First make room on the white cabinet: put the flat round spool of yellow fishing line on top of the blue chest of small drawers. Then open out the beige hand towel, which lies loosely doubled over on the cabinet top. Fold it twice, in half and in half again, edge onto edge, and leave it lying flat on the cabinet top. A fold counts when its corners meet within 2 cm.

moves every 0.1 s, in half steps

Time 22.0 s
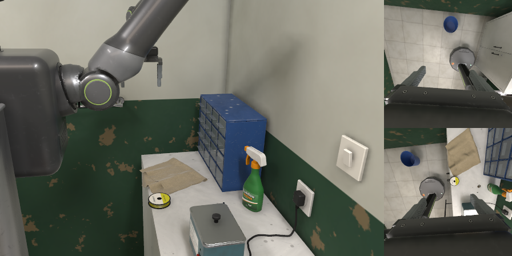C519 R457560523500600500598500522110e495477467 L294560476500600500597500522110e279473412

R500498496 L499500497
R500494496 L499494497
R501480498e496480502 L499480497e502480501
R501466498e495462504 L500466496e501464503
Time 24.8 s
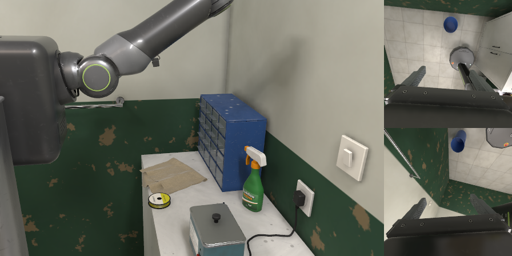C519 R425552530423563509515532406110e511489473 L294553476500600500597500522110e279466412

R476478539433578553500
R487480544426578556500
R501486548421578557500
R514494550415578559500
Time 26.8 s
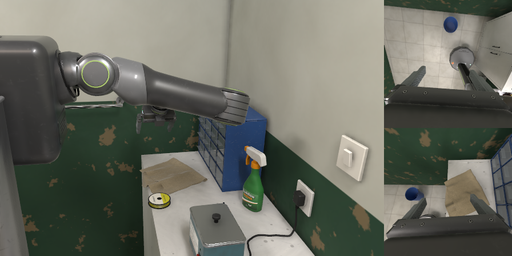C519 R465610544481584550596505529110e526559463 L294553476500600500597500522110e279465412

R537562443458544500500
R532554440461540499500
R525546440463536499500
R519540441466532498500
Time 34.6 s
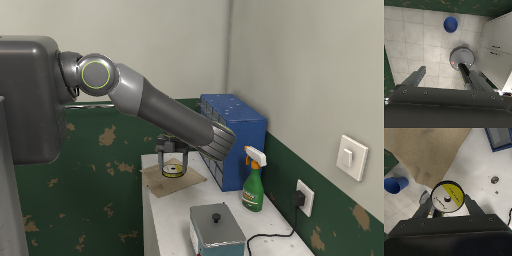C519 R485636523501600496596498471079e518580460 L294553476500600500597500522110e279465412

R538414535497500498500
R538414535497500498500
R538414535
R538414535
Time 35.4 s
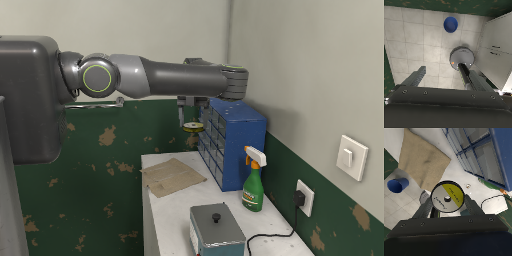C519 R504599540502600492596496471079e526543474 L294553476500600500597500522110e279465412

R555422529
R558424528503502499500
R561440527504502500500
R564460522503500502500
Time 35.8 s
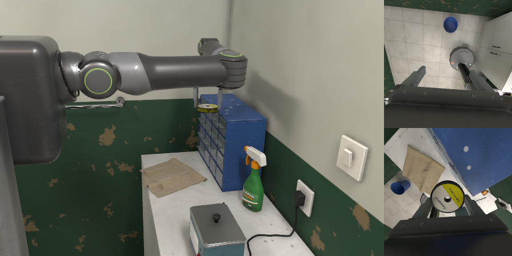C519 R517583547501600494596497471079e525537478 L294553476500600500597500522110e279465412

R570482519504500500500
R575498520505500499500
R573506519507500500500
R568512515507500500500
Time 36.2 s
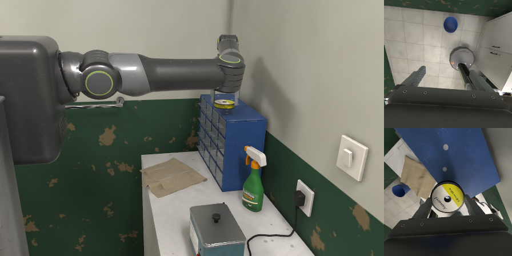C519 R533582552500600497596500471079e524541482 L294553476500600500597500522110e279466412

R557516511
R542520507504502498500
R527522505
R516522500501500498500
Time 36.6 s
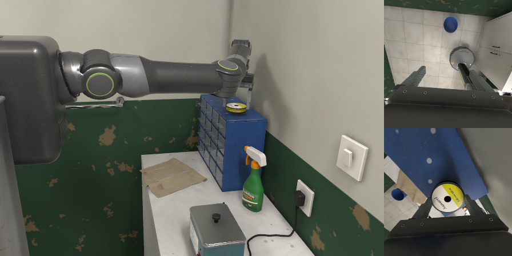C519 R543585555500600500595500470079e522545486 L294553476500600500597500522110e278466412

R505518499
R499510497
R498504496
R498502496
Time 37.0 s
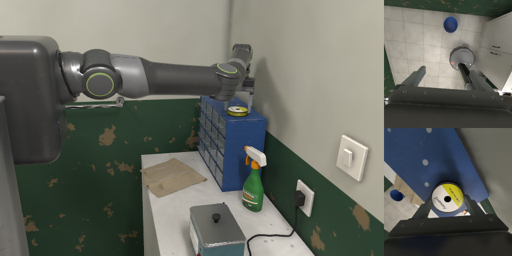C519 R545589555500600500595500470079e522547486 L294553476500600500597500522110e278466412

R498500496
hold
R498498496
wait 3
R496498495
hold
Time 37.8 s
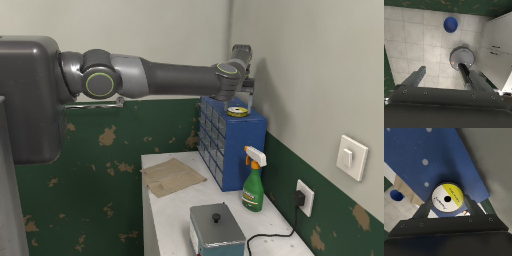C519 R544590555500600500595500470079e522547486 L294553476500600500597500522110e278466412

R497498493
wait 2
R498498496
R498498496500500500510
R498498496500500500505
hold
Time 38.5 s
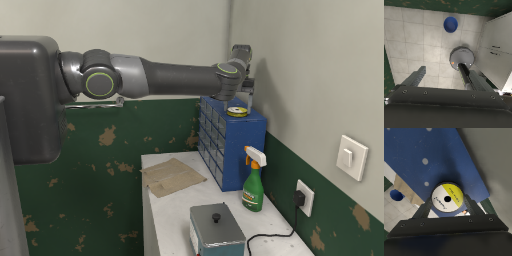C519 R544590555500600500595500470079e522547486 L294553476500600500597500522110e278466412

hold
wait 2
R498498496500500500518
hold
hold
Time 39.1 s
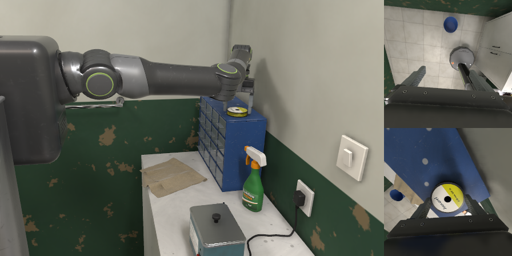C519 R544590555500600500595500470086e522547486 L294553476500600500597500522110e278466412

hold
hold
hold
R498496496500500500503
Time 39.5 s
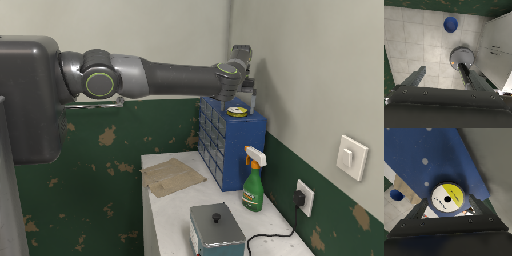C519 R544590555500600500595500470102e522547486 L294553476500600500597500522110e278466412

R498494496
R496486495
R491472495
R483464494500494500500
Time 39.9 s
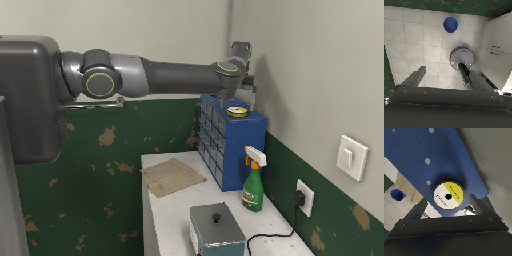C519 R543586555500600500596500470105e522545486 L294553476500600500597500522110e278466412

R469464493500486500500
R455474494499478502500
R445486495497472501500
R438494495497468501500
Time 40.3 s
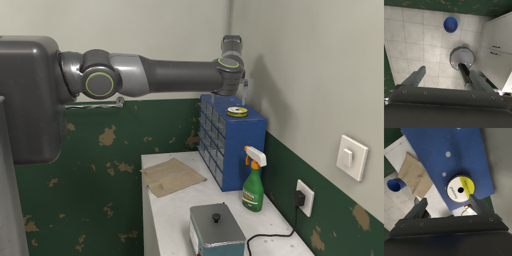C519 R533582554500600498599500488105e523543484 L294553476500600500597500522110e278466412

R435496496498466503500
R433494494498466503500
R433494494499466502500
R431494493502466501500
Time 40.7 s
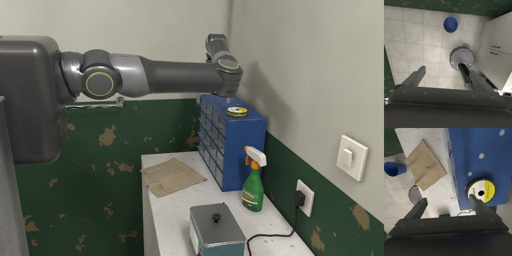C519 R519581554500600497599501515105e523544484 L294553476500600500597500522110e279466412

R431494493503466502500
R430498495503468502500
R430504500502470504500
R432520508504472505500
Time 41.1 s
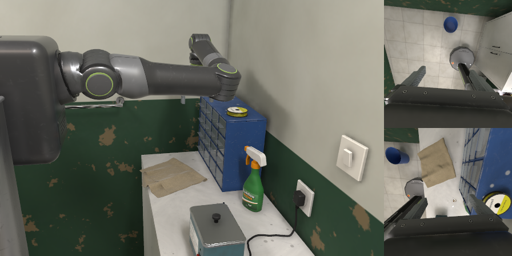C519 R504582554498600499592502538105e522547486 L294553476500600500597500522110e279466412

R434542516505478503500
R435558522507482504500
R435564526507484504500
R435566526507486504500
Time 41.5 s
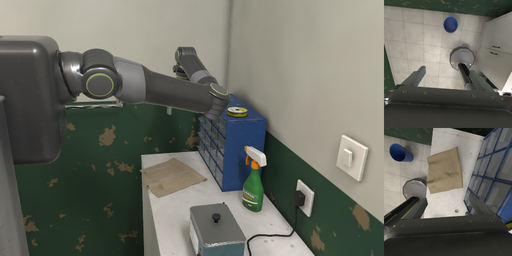C519 R489595560495600503586502551105e515563492 L294553476500600500597500522110e279465412

R435568526505488503500
R442570523503490502500
R453574516502492501500
R469580509501494498500
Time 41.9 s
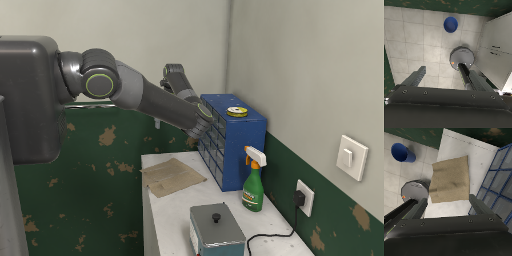C519 R478612565494600505582502557105e503580496 L294553476500600500597500522110e279466411

R486584503498498496500
R496588500496498495500
R499588497496498495500
R500588496498498496500
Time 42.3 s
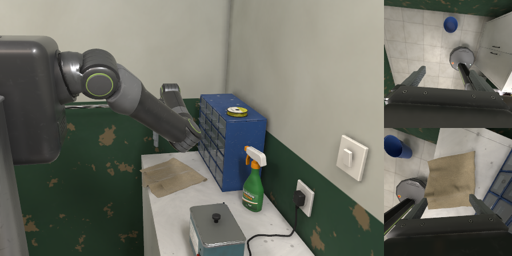C519 R477632566497600502581502558105e494592495 L294553476500600500597500522110e279466411

R499586497499498495500
R499570497499498495500
R499548497
R499526497499500497500
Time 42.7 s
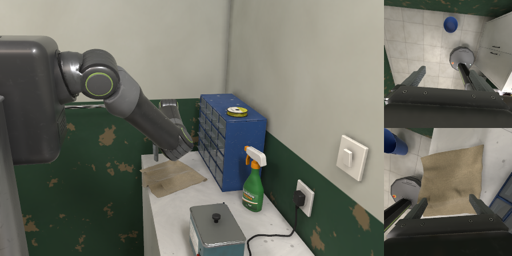C519 R477645566499600501580500559105e488599493 L294553476500600500597500522110e279466411

R499508497
hold
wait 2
R501498498
R503498499
